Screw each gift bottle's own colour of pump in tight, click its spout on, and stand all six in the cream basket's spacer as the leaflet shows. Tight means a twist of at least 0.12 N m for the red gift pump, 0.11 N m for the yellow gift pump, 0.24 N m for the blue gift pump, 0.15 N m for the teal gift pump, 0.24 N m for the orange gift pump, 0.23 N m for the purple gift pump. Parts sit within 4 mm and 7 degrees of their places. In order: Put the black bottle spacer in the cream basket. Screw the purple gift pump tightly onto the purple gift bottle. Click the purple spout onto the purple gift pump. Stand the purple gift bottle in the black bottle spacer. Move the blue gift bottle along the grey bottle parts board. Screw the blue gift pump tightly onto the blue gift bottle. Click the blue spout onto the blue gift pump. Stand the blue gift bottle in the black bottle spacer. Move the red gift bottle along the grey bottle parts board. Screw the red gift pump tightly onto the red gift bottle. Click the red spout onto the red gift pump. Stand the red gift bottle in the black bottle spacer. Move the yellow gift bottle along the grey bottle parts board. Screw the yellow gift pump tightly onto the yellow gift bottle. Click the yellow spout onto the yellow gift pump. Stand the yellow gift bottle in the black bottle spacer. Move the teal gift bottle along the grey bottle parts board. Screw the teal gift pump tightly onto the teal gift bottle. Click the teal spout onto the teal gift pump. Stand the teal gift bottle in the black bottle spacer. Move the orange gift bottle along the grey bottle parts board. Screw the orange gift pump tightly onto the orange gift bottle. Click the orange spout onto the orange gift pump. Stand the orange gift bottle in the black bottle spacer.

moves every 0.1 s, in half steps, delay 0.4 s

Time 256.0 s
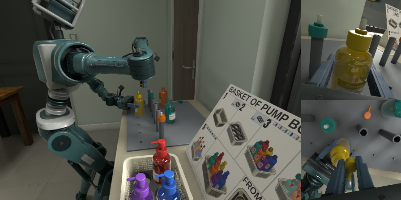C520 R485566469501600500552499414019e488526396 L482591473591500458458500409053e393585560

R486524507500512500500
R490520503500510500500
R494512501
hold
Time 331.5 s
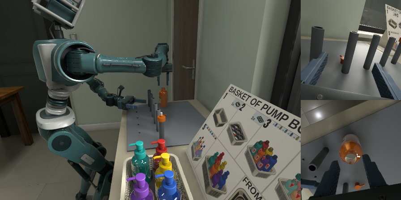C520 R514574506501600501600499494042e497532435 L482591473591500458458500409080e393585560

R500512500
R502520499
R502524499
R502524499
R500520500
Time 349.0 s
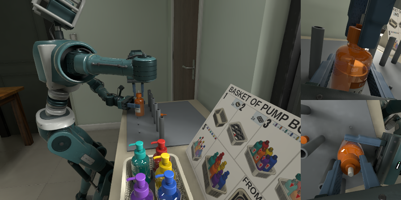C520 R477581475499600499400499507031e490530401 L482591473591500458458500409053e393585560

R502508499500608500500
R502508499500608500500e499498498
R500508500500608500500
R500508500500608500500
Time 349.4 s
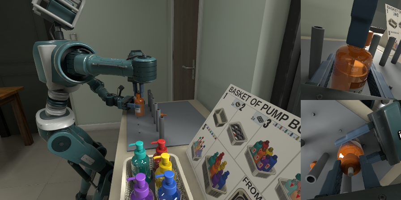C520 R478581475499600500427499568031e490530401 L481591473591500458458500409053e394586560

R501508502500608500500
R501508502500608500500
R501508502500608500500e501500502
R501508502500608500500
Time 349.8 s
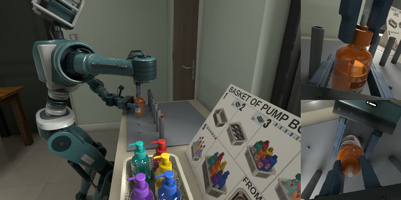C520 R478581475499600501497499600031e490530401 L481591473591500458458500409053e393586560

R501508502500608500500
R501508502500608500500
R500508500500608500500
R500508500500608500500e499498498
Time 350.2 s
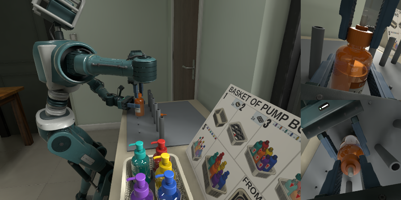C520 R478581475500600501561500580031e490530401 L481591473591500458458499409053e393586560

R501508502500608500500
R501508502500610500500
R501508502500608500500
R501508502500608500500
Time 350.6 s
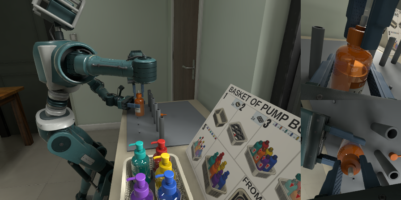C520 R478581474500600500600500505031e490531401 L481591473591500458458500409053e394586560

R501508502500606500500
R501508502500608500500e500498500
R503508501500608500500
R503508501500608500500
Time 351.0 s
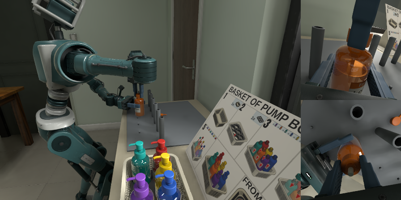C520 R477581474501600500574499432031e490531401 L482591473591500458458499409053e393586560

R503508501500606500500
R503508501500606500500
R503506501500608500500
R503506501500604500500e500498500
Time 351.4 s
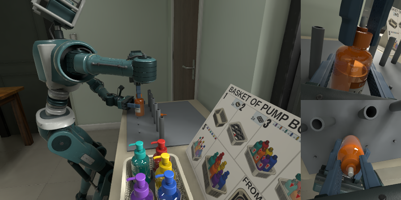C520 R477581474500600499505499400031e490531401 L482591473591500458458500409053e393585560

R501506502500588500500
R500506500499566498500
R500506500500538500500
hold
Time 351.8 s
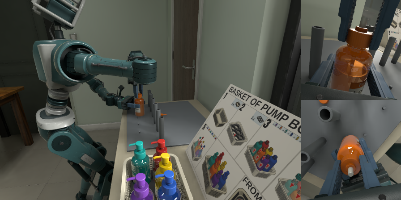C520 R477581475500600499433499426031e490532401 L482591473591500458458500409053e393585560

R502506499500504500500
hold
R500506500500500500514
R500506500500500500509
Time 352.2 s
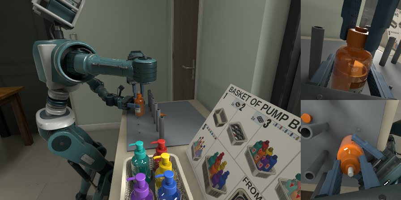C520 R477581475500600499409499458031e490531401 L481591473591500458458500409053e393585560

R500500500
hold
R500498500500496500500
R500500500500476500500
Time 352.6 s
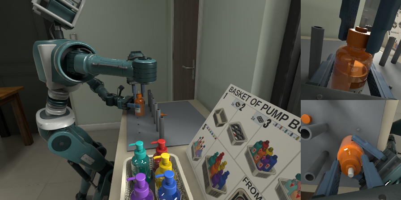C520 R477582475499600499409499458040e490531401 L481591473591500458458500409053e393585560

R501500502500452500500
R501500502500424500500
R500500500500404500500
R500500500500394500500e501494497
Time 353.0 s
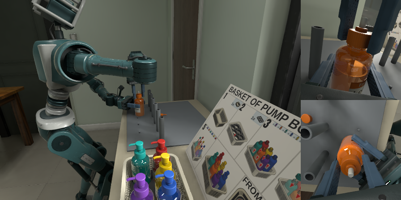C520 R477582475499600499411499455040e490531401 L481591473591500458458500409053e393585560

R500500500500396500500
R502500499500394500500
R500500500500394500500
R500500500500394500500
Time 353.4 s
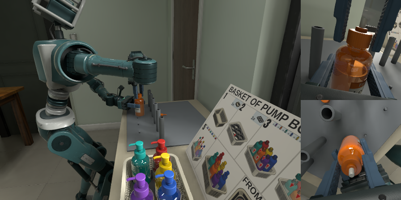C520 R477582475500600499451499413040e490532401 L481591473591500458458500409053e393585560

R500500500500394500500
R500502500500394500500e500494500
R500502500500392500500
R500500500500394500500
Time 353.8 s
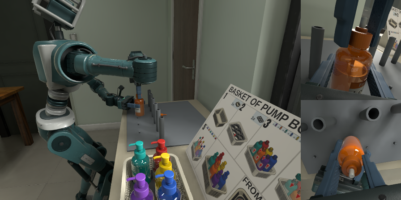C520 R477582475501600499526499404040e490531401 L481591473591500458458500409053e393586560

R500498500500394500500
R500500500500394500500
R500500500501396502500
R500500500501394502500
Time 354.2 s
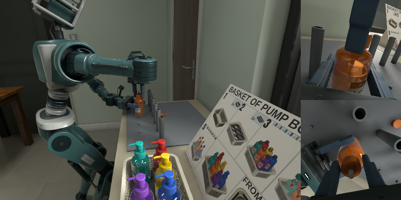C520 R478582475501600500587499451040e490531401 L481591473591500458458500409053e393585560

R500500500500394500500e501494502
R500500500500392500500
R500500500500392500500
R500500500500394500500
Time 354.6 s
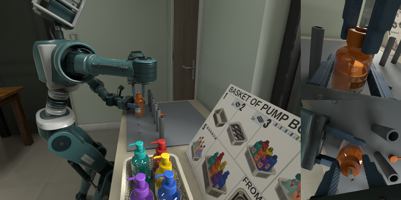C520 R478582475500600501597500526040e490531401 L481591473591500458458500409053e393585560

R500500500500394500500
R500500500500392500500e500494500
R500500500500392500500
R500500500500394500500
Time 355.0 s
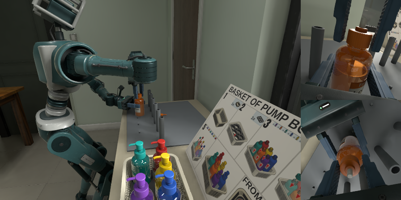C520 R478582475500600501550499587040e490531401 L481591473591500458458500409053e394586560

R500500500500396500500
R500500500500394500500
R499502498500396500500
R499502498500414500500e499494498
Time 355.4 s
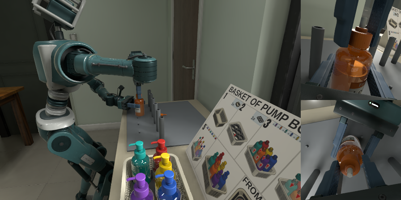C520 R478582475499600500473499596040e490530401 L481591473591500458458500409053e394586560

R500500500500434500500
R501498502500464500500
R500500500500488500500
hold
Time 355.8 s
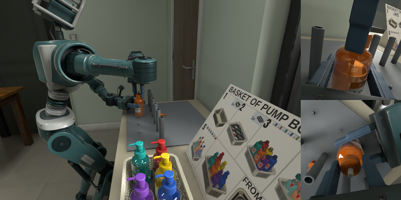C520 R477582475499600500414499552040e490531401 L481591473591500458458500409053e394586560

R500500500500500500460
hold
hold
hold
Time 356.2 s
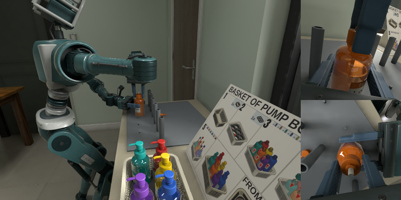C520 R477582475499600500405499531040e490530401 L482591473591500458458500409053e393585560

hold
hold
R500500500500524500500
R500502500500550500500
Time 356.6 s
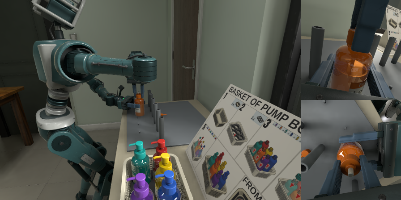C520 R477582475499600500405499531031e490530401 L482591473591500458458500409053e393585560

R500502500500576500500
R500502500500592500500
R500502500500600500500
R500502500500602500500e500498500
R500502500500604500500
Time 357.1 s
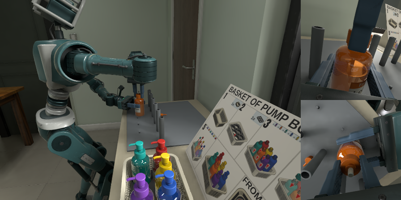C520 R478582475499600500415499553031e490530401 L481591473591500458458500409053e393585560

R500502500500604500500
R500502500500602500500
R500502500500602500500
R500502500500604500500e501496502
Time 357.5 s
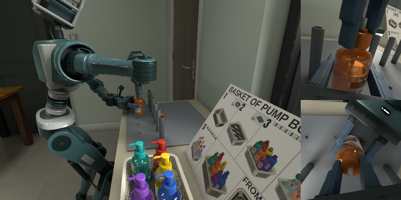C520 R478582475499600500473499596031e490531401 L481591473591500458458500409053e393585560

R498502501500604500500
R499502503500602500500
R501502502500602500500
R501502502500602500500
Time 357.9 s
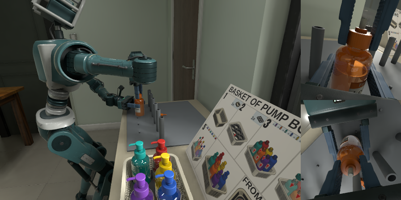C520 R478582475500600501546500589031e490531401 L481591473591500458458500409053e393585560

R501502502502602499500
R499502503502604499500e499496498
R501500502500602500500
R501500502500604500500
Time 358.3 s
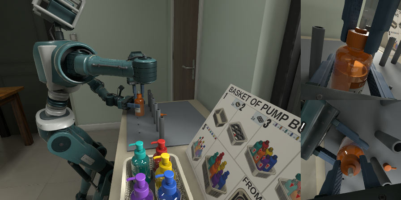C520 R478582474500600500594500533031e490531401 L481591473591500458458499409053e394586560

R502500504500602500500
R501502502502586499500
R501502502502572499500
R501502502500568500500
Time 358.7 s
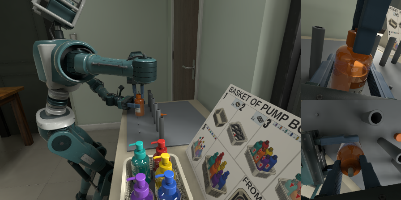C520 R478582474500600500592499460031e490531401 L482591473591500458458499409053e393585560

R501502502500572500500
R500502500500570500500e501496497
R500502500500568500500
R500502500501562502500
